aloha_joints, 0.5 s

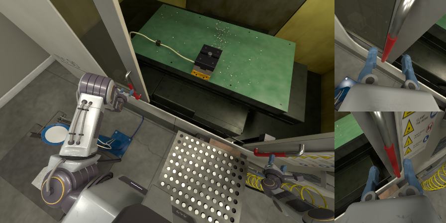R joints 99 42 -14 85 -34 52 -28, 445 -524 57, 84 -39 -38, -42 -91 0, 54. L joints 105 16 -25 101 -20 55 0, 447 446 67, 81 31 -50, 36 -93 0, 54. Torso joints 770. Base. Camera 210 25 718, 32 16 -93, 45 -89 0
[1.841, 0.284, -0.444, 1.767, -0.350, 0.968, 0.005, 0.75, 1.735, 0.739, -0.238, 1.477, -0.591, 0.900, -0.490, 0.75, 0.770, 0.000, 0.000, 0.000]

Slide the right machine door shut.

[1.841, 0.284, -0.445, 1.767, -0.350, 0.968, 0.005, 0.75, 1.591, 0.739, -0.083, 1.215, -0.437, 0.767, -0.365, 0.75, 0.770, 0.000, 0.000, 0.000]
